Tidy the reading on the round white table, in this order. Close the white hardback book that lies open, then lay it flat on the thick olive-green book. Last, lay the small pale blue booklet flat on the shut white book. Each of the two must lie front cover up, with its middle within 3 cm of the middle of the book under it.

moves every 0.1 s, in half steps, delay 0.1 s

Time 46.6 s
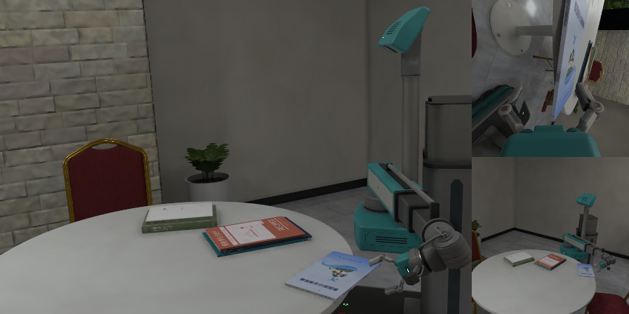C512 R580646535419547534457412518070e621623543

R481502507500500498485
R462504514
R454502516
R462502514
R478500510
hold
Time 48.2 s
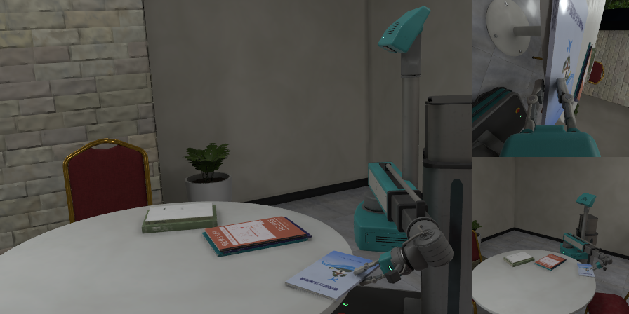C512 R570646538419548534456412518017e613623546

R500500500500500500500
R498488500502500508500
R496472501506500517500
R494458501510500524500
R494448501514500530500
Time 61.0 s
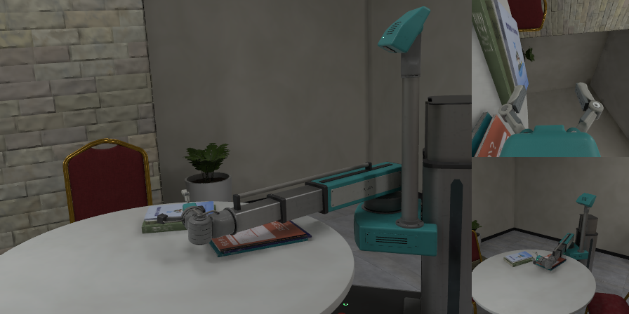C512 R451616625469486594505401487069e487623592

hold
hold
hold
hold
hold
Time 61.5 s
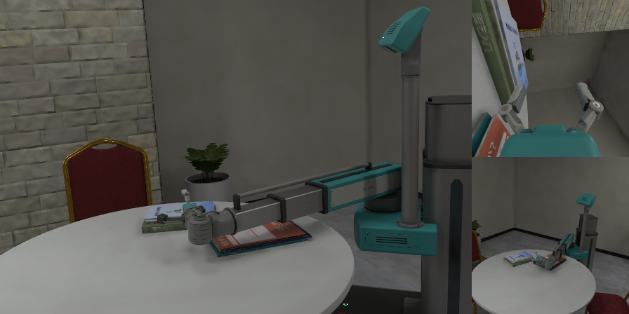C512 R451616625469486594505401487069e487623592

hold
hold
hold
hold
hold
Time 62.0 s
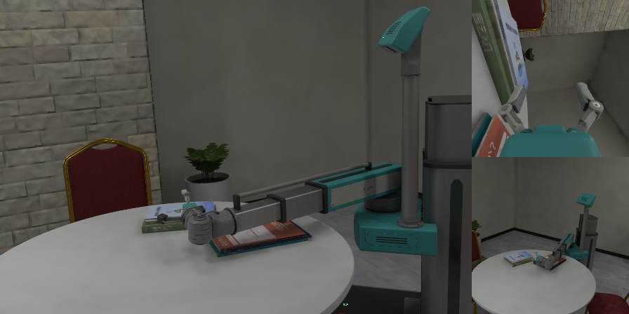C512 R451616625469486594505401487069e487623592

done
